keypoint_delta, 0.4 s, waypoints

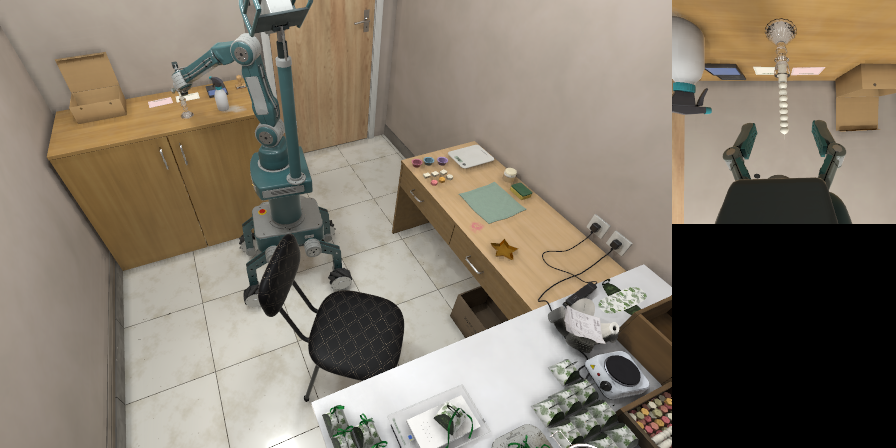R -755 869 1756, -40 57 72, -87 1 -49, 60. Base. Camera 1249, -1 72 70, 100 1 0

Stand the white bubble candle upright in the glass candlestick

R499499501500501500500501500 B500500500
